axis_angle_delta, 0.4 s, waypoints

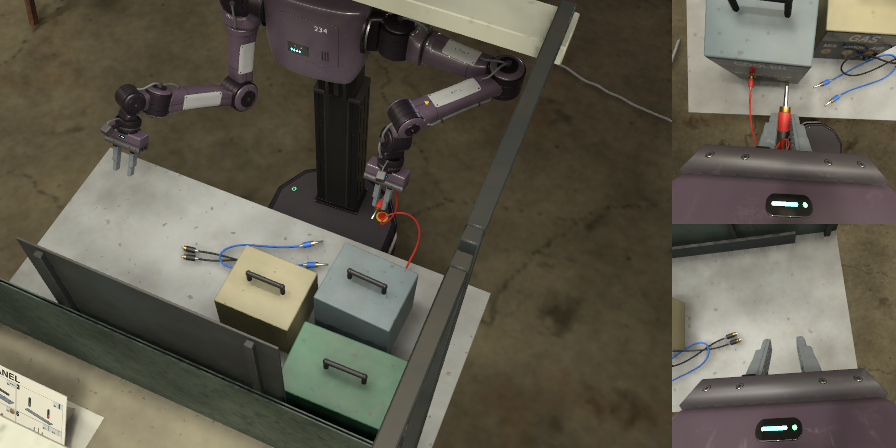R 545 -408 264, 50 -4 -87, -7 -100 0, 36. L 408 301 281, 34 -3 -94, -9 -100 -1, 17. Base. Camera 1553 603 2046, -50 -19 -85, -36 93 0

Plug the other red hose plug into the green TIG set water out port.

right position: 0.0 0.6 0.2; rotation: -0.03 -0.60 0.80 0.8
left position: 0.0 0.6 -0.2; rotation: -0.48 0.31 -0.82 0.1; gripper: 0.0
base: 0.0 9.1 0.0
